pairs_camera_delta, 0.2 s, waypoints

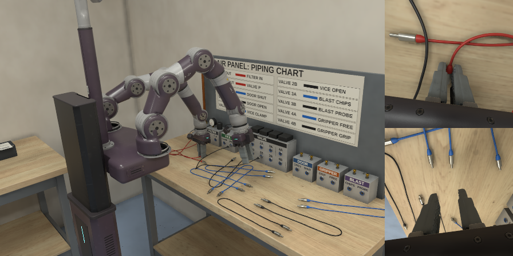R 237 133 1543, 26 95 18, 62 -31 72, 32. L 51 141 1925, 5 94 34, -63 -23 74, 12. Base. Camera 802, -6 -94 -34

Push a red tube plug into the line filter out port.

R: position x=+1 y=+0 z=+0 | L: position x=+0 y=+2 z=+1 rotation rx=-0.2 ry=-0.1 rz=+0.3 grip=-12 | base forward=+0 left=+0 turn_left=+0.0
